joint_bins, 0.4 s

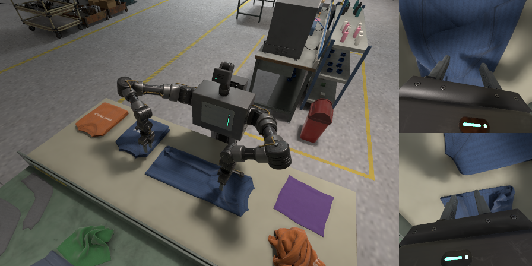R joints 117 57 -120 132 -73 1 71, 412 -361 931, 9 0 -100, -100 -1 -9, 40. L joints 112 25 -120 129 -62 3 96, 411 187 907, 0 0 -100, 100 -6 0, 70. Torso joints 697. Base. Camera 1073 334 2016, -63 -30 -72, -45 89 2

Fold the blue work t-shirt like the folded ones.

128 127 128 128 128 128 129 92 135 96 136 92 130 154 75 139 128 128 128 128
